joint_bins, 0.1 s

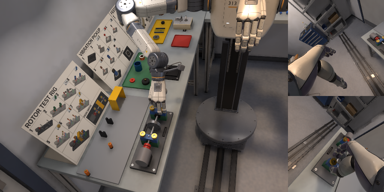R joints 101 67 -120 115 53 -45 56, 535 -294 107, -1 -1 -100, 99 16 -1, 33, tips 15 23 124, 24 70 125, 6 71 125, -10 41 66, -22 39 59. L joints 108 12 -60 92 70 -115 70, 507 -7 487, 0 0 -100, -100 0 0, 96, tips 15 12 123, 21 -106 124, 4 -106 125, -13 -107 122, -28 -104 102. Torso joints 746. Base. Camera 1190 -37 948, -61 -32 -73, -30 94 -16

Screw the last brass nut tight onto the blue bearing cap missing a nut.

131 128 125 121 157 138 84 88 128 128 128 128 128 128 128 128 128 128 128 128 128 128 128 128 128 128 128 128 128 128 255 128 128 128 128 128 128 128 128 128 128 128 128 128 128 128 128 128 128 128
